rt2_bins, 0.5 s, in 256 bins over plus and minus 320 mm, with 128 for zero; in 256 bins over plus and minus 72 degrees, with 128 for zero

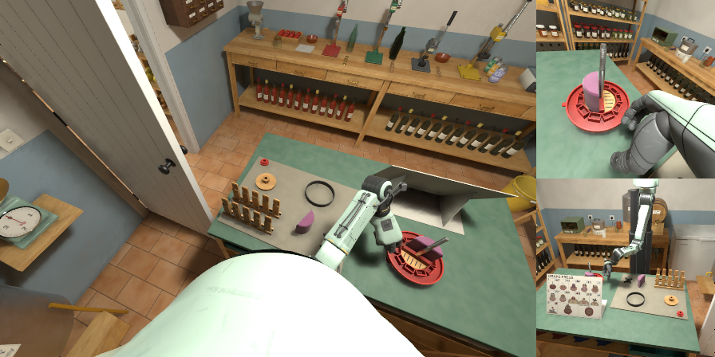R 429 -438 114, 25 -24 -94, -94 -29 -18, 57, tips 19 18 149, 30 95 150, 8 93 150, -13 48 79. Base. Camera 103 2 895, 59 2 -80, 3 -100 0

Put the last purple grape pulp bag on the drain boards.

0 128 128 128 128 128 128 72 128 116 128 124 140 127 127 112 106 128 128 128 128 128 128
